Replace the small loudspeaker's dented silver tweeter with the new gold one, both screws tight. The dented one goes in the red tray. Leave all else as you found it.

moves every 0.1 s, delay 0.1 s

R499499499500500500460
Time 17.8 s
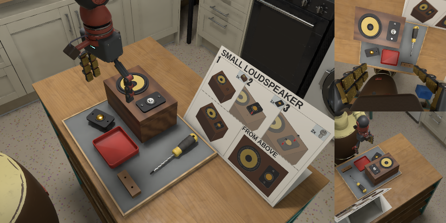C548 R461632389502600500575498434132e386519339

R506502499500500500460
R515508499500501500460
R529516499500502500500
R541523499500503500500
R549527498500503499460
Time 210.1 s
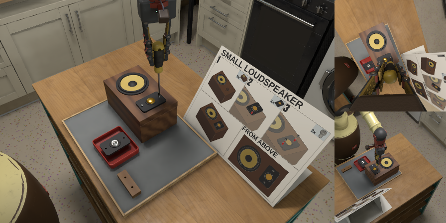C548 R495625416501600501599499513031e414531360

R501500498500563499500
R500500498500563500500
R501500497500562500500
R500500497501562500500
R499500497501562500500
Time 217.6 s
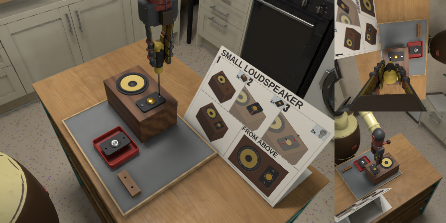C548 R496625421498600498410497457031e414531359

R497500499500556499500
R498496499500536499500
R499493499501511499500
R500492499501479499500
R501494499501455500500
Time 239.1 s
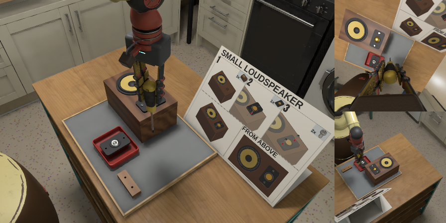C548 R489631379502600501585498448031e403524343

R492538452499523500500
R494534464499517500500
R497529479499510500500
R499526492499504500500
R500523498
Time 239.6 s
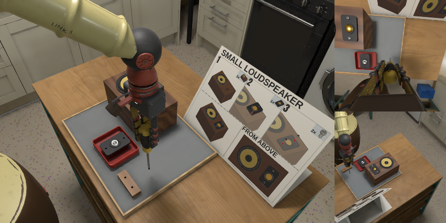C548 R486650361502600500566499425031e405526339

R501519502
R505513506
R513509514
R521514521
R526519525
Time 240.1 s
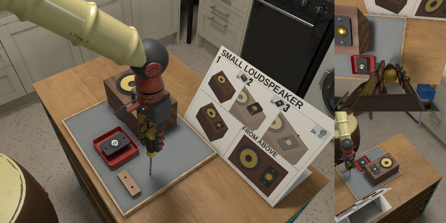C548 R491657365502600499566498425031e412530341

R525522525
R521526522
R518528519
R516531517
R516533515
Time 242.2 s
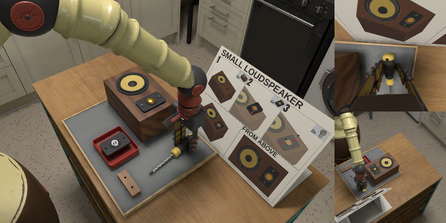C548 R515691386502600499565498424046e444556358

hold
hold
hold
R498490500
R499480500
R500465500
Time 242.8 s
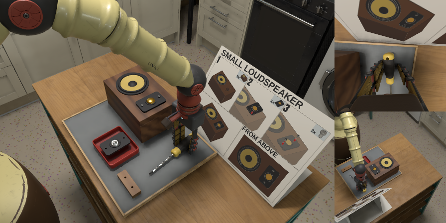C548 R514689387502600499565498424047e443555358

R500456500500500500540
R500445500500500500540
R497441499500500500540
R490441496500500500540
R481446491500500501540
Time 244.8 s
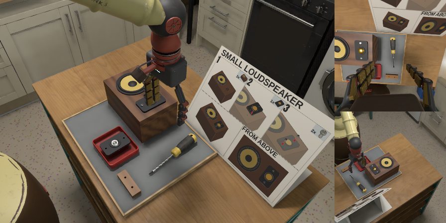C548 R499642380502600499565498424100e414529346

hold
hold
hold
hold
hold
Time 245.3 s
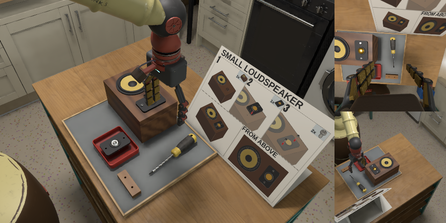C548 R499642380502600499565498424100e414529346

done
